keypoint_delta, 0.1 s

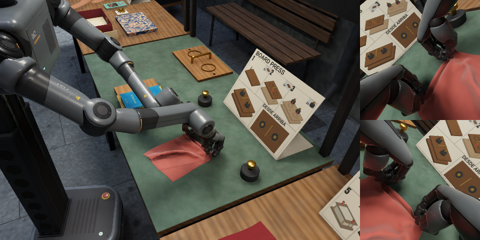R 109 878 835, -12 99 -11, 70 16 70, 0, tips 16 44 121, 24 56 124, 6 56 124, -13 52 121. L 40 884 939, -6 100 -2, -98 -7 -21, 0, tips 18 -48 118, 24 -57 123, 6 -58 122, -14 -60 121. Base. Camera 899, 0 65 76, 100 1 0

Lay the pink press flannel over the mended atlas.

R500500500t506527485i498481491m500492496r500501500 L499502500498500500498501500t501495498i499507498m500503500r500502500 B500500500
